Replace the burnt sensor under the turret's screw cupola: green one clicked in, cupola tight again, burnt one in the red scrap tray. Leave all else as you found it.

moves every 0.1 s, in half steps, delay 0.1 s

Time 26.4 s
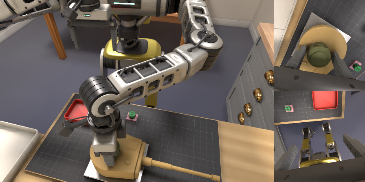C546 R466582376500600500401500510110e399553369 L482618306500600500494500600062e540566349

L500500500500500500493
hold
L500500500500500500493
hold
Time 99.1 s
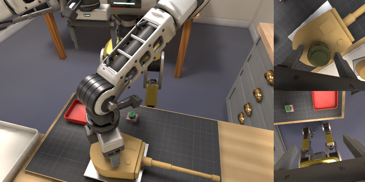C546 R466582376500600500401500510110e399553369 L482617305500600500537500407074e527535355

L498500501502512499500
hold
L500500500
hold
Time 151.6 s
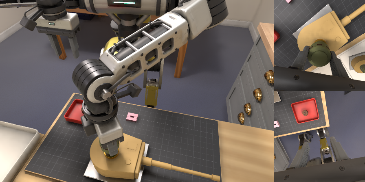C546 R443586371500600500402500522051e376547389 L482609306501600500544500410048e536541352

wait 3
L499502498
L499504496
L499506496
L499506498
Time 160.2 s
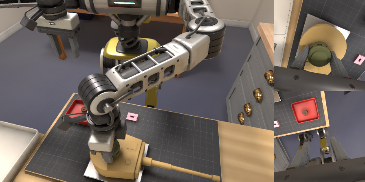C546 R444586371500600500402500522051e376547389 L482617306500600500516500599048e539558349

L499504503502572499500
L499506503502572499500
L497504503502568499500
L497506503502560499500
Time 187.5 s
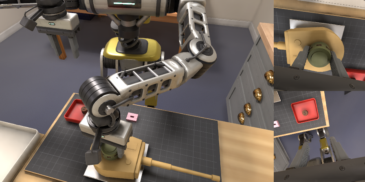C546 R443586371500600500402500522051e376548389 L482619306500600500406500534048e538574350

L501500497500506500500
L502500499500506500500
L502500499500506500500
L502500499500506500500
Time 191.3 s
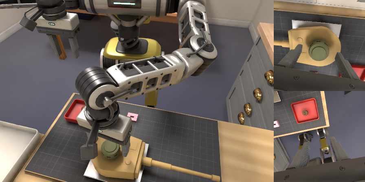C546 R443586371500600500402500522051e376548389 L482611306500600500407500537080e538570349

L532444531e549466495
L539452539e563460497
L543464542e566464500
Re502498499 L545468543e566462506
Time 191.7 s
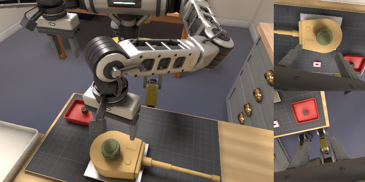C546 R443586371500600500402500522051e376548389 L488600312500600499407500537080e547564348

L545468543502498499500e563456511
L545470543502496499500e563454516
L545472543502496499500
L548474545500494500500e558472520
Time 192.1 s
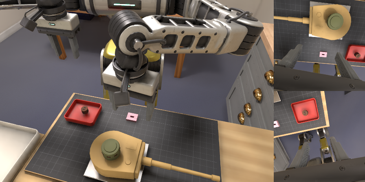C546 R443586371500600500402500522051e376548389 L497593321500600499407500535080e561555351

L549478548502494499500e560468525
L550478550503494501500
L550480552502492499500
L553482553502492499500e558490531
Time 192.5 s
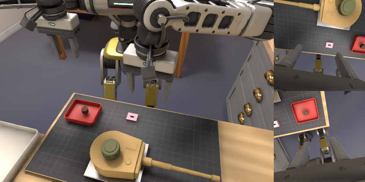C546 R443586371500600500402500522051e376548389 L507588330500600499405500532080e574549356

L555484555500492500500
L550488552500492500500
L544490546502492499500
L534492537502492499500
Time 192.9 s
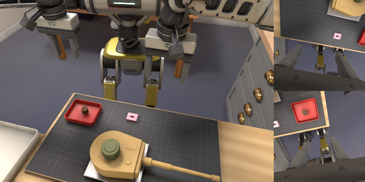C546 R443586371500600500402500522051e376548389 L518585342500600499404500526080e587548363

L527496529502494499500
L519500519
L510502511
hold
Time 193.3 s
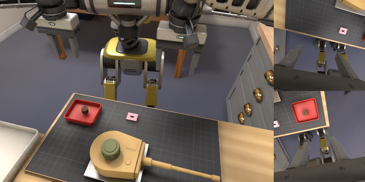C546 R443586371500600500402500522051e376548389 L526584349500600500402500522080e593548368

L500500500500498500500
hold
L500500500500500500500
hold
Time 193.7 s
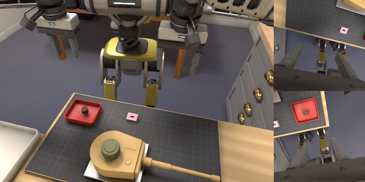C546 R443586371500600500402500522051e376548389 L526584350500600500402500521080e593548368

L500500500
hold
hold
hold
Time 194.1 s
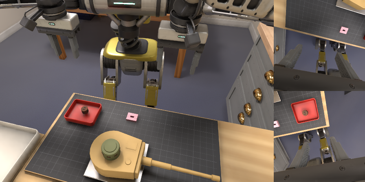C546 R443586371500600500402500522051e376548389 L526584350500600500402500521080e593548368

hold
hold
hold
hold
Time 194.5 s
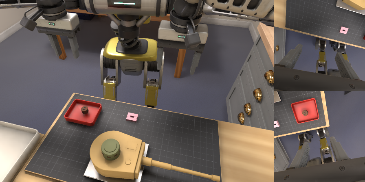C546 R443586371500600500402500522051e376548389 L526584350500600500402500521080e593548368

done
